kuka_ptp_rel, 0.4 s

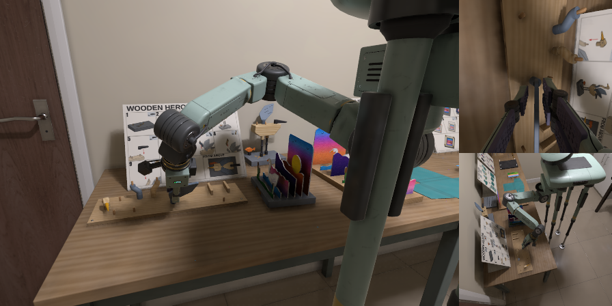R joints -17 109 -98 120 -104 95 42, 463 424 55, 55 7 -83, 83 5 56, 23. Torso joints 618. Base. Camera -156 398 364, 93 -19 -31, -20 -98 1

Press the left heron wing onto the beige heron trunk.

PTP_REL {A1 0.08, A2 -0.04, A3 -0.07, A4 -0.06, A5 -0.05, A6 -0.07, A7 -0.10}
GRIP(0.0)
